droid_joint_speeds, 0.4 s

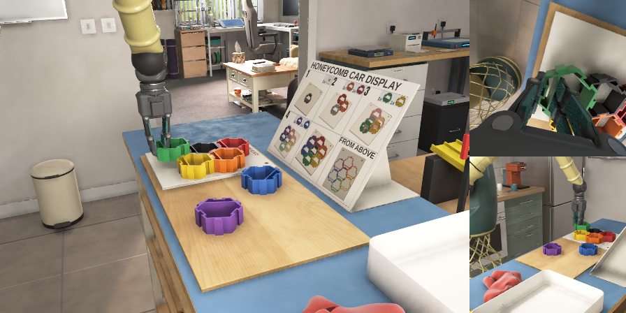R joints 135 -17 24 97 -10 -36 158, 690 127 82, -1 0 -100, 86 -51 -1, 20. Torso joints 655. Base. Camera 17 -687 451, 72 59 -37, 62 -78 -4

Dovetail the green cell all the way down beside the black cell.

[-0.05, 0.02, 0.01, -0.01, -0.08, 0.03, 0.06, 1.00, 0.000, 0.000, 0.000, 0.000]
